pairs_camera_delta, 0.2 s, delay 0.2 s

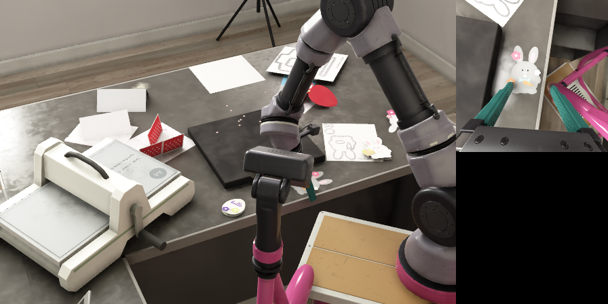R 195 91 1745, 30 66 69, 47 53 -71, 80. Camera 2057, -1 -80 -60

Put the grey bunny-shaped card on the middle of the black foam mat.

position x=+7 y=-20 z=+4 rotation rx=-5.0 ry=-5.4 rz=+5.7
